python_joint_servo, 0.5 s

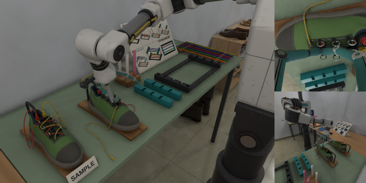R joints 78 15 -105 105 70 -98 139, 491 -32 917, 8 -37 -93, 70 -65 32, 70, tips 0 -4 198, 4 4 198, -99 57 192. Torso joints 480. Camera -10 487 1419, 51 -67 -54, -80 -61 1
arm.servo_j([1.361, 0.261, -1.839, 1.830, 1.225, -1.706, 2.422])
arm.gripper.move(0.070)
arm.move_thumb(0.000, -0.004, 0.198)
arm.move_index(0.004, 0.004, 0.198)
arm.move_middle(-0.099, 0.057, 0.192)
torso.move(0.480)

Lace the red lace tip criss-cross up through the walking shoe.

arm.servo_j([1.358, 0.344, -1.905, 2.010, 1.000, -1.627, 2.495])
arm.gripper.move(0.067)
arm.move_thumb(0.000, -0.002, 0.198)
arm.move_index(-0.003, -0.003, 0.195)
